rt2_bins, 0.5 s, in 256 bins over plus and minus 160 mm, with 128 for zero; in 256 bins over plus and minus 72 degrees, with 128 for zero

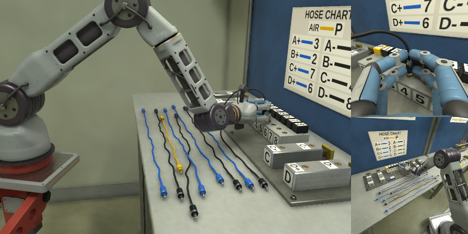R 586 -718 96, 77 -64 -6, -64 -77 1, 0, tips 18 -10 145, 18 7 144, -18 12 146, -18 -13 146. Base. Camera -469 -620 402, 93 18 -32, 19 -98 0

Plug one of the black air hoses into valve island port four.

0 128 128 122 128 128 128 255 128 138 122 128 115 118 128 115 118 128 141 118 128 128 128
